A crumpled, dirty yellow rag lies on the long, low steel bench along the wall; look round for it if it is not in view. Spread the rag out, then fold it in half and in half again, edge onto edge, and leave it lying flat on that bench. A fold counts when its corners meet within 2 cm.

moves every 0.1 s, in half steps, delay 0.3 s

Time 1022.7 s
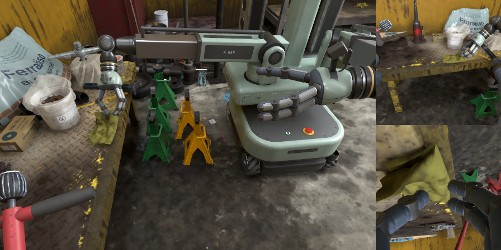C543 R422631413501575434599491491021t500481645i512518646m488518646e446586456 L536566348404518520520500598126t500575645i512426647m488426647e605562358

hold
R502500501
hold
hold
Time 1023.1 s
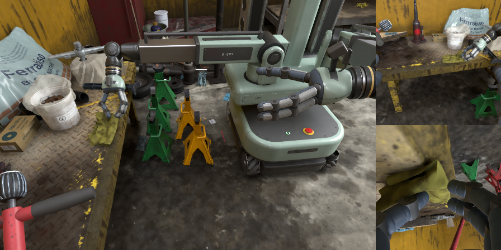C543 R422635415499568427599491491020t500481645i512518646m488518646e447594461 L536566348404518520520500598126t500575645i512426647m488426647e605562358

R502472501t500496500i500504500m500505500
R501448498501502498500t500484500i500516500m500516500
R495444488506520497500m500516500
R492460474511540493500
R488476465517556491500i500505500
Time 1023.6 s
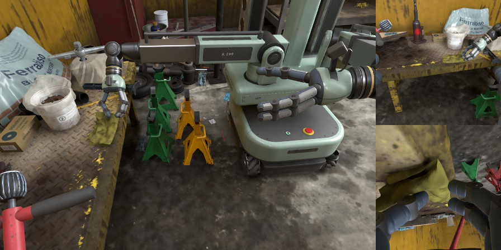C543 R422633415499568427599491490024t500479645i512520646m488520646e448594462 L536566348404518520520500598126t500575645i512426647m488426647e605562358

R487482462517564491500
R490488466513576494500
R492492470506588497500
R496496472503596499500
